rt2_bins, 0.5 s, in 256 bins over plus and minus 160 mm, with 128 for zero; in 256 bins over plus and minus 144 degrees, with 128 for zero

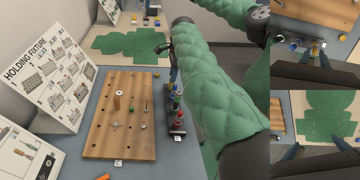R 528 -612 273, 0 0 -100, 0 -100 0, 110. L 505 -187 79, 0 0 -100, -26 -96 0, 31. Base. Camera 798 336 516, -17 -72 -67, -98 22 1

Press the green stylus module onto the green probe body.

0 128 128 128 128 128 128 0 155 141 160 128 128 128 184 128 128 128
